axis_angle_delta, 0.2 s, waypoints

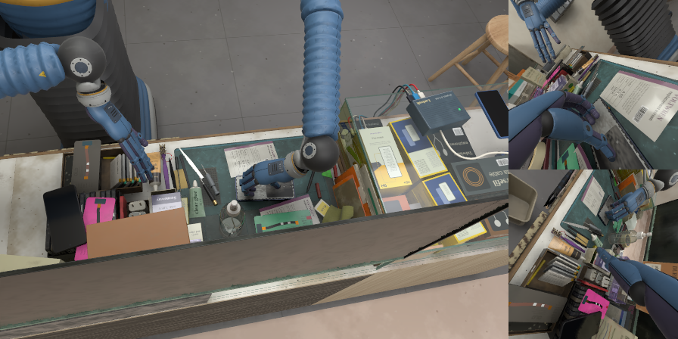R 612 160 162, 19 -51 -84, 50 78 -37, 32, tips 62 120 84, 27 162 110, 4 172 117, -18 163 112. L 696 562 25, 0 0 -100, 12 99 0, 55, tips 15 -5 143, 23 -77 141, 6 -73 141, -11 -79 138. Camera 1084 365 962, -42 17 -89, 18 98 10

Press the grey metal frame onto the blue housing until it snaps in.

right position: 0.1 0.0 0.0; gripper: 3.3; thumb: 0.0 0.0 0.0; index: 0.0 0.2 -0.2; middle: 0.0 0.1 0.0; ring: 0.0 0.0 0.0
left position: -0.1 0.2 -1.5; rotation: 0.99 -0.08 -0.15 0.6; gripper: 4.0; thumb: 0.0 -0.5 0.1; index: 0.0 0.2 0.1; middle: 0.0 -0.3 0.1; ring: 0.0 0.0 0.0
